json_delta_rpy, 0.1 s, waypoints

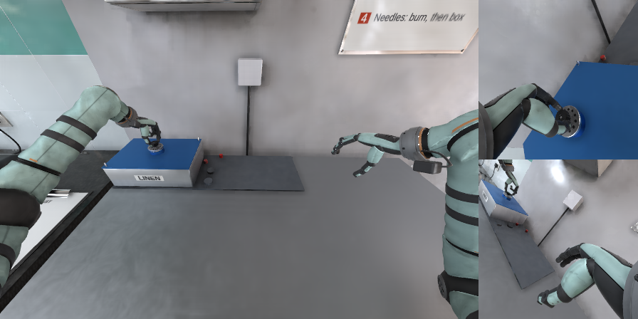R 515 -269 188, 20 26 -94, 86 41 30, 62, tips 13 2 105, 18 77 105, 3 77 105. L 680 329 140, 0 0 -100, -97 25 0, 12, tips 13 -23 104, 13 -57 105, 5 -37 59. Base. Head 1 27. Camera 180 2 446, 79 2 -61, 2 -100 0

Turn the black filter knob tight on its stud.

{"right": {"position": {"x": -0.3, "y": -0.5, "z": 0.1}, "rotation": {"roll": 0.1, "pitch": 0.0, "yaw": 0.0}, "grip": 0.76, "thumb": {"thumb_x": 0.0, "thumb_y": 0.1, "thumb_z": -0.9}, "middle": {"middle_x": 0.2, "middle_y": 0.6, "middle_z": 0.0}}, "left": {"position": {"x": 0.0, "y": 0.0, "z": 0.9}, "rotation": {"roll": -0.2, "pitch": 0.3, "yaw": -0.4}, "grip": 0.00, "thumb": {"thumb_x": -2.9, "thumb_y": -10.0, "thumb_z": -1.9}, "index": {"index_x": 0.9, "index_y": 10.2, "index_z": -2.0}, "middle": {"middle_x": -0.1, "middle_y": -0.1, "middle_z": -1.8}}, "base": {"forward": 0.1, "left": -0.7, "turn_left": 0.0}, "head": {"pan": 0.1, "tilt": 0.1}}
